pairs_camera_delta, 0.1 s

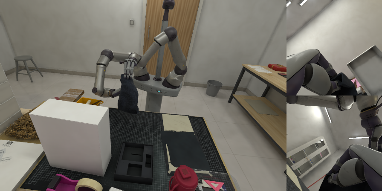R -73 28 1008, 70 65 -30, 53 -75 -38, 0, tips 16 44 138, 23 57 139, 6 59 139, -12 52 133. L -102 -115 871, -10 93 -36, -2 36 93, 0, tips 16 -39 137, 23 -55 138, 5 -55 138, -12 -52 134. Camera 654, 7 -86 -50

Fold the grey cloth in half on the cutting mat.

R: thumb thumb_x=+5 thumb_y=+41 thumb_z=-21 index index_x=-2 index_y=-25 index_z=-12 middle middle_x=+0 middle_y=-12 middle_z=-7 ring ring_x=+0 ring_y=+1 ring_z=+0 | L: position x=+0 y=-1 z=-1 thumb thumb_x=+5 thumb_y=-39 thumb_z=-18 index index_x=-2 index_y=+24 index_z=-12 middle middle_x=+0 middle_y=+12 middle_z=-7 ring ring_x=+0 ring_y=+0 ring_z=+0
